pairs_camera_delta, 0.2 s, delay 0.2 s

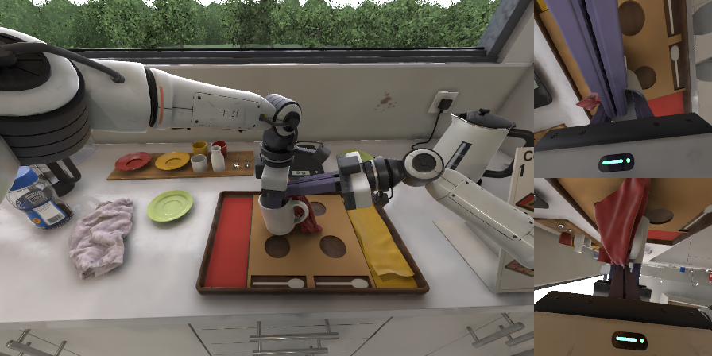R 44 25 478, -93 17 34, -17 62 -77, 2. L 24 92 528, 1 78 63, -16 62 -77, 37. Base. Head -3 39. Camera 466, 0 -78 -63

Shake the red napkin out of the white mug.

R: position x=+3 y=-2 z=-1 rotation rx=+0.0 ry=+0.0 rz=-0.1 grip=-1 | L: position x=-2 y=-3 z=-2 rotation rx=+0.0 ry=+0.0 rz=-0.1 grip=+33 | base forward=+0 left=+0 turn_left=+0.0
